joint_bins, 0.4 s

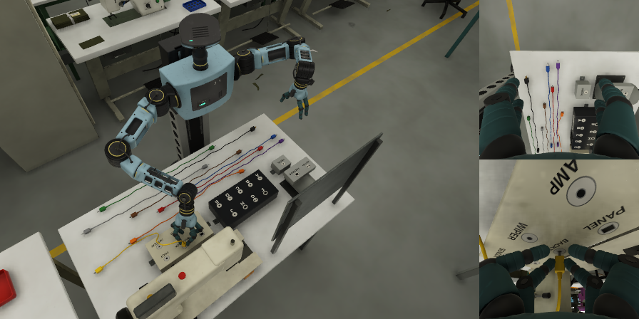R joints 80 68 -95 99 51 -72 -3, 546 -427 79, 37 -37 -85, 71 71 0, 21, tips 19 -19 109, 19 19 109, -19 14 132, -19 -13 132. L joints 105 77 -81 121 -74 108 46, 372 309 276, 0 0 -100, 100 0 0, 112, tips 19 66 131, 19 -66 131, -19 -66 131, -19 66 131. Torso joints 679. Base. Camera 969 -558 1306, -41 38 -83, 61 79 6

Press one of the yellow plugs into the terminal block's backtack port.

126 127 127 126 127 130 129 49 128 128 128 128 128 128 128 128 128 128 128 128 128 128 128 128 128 128 128 255 128 128 128 128 128 128 128 128 128 128 128 128 128 128 128 128
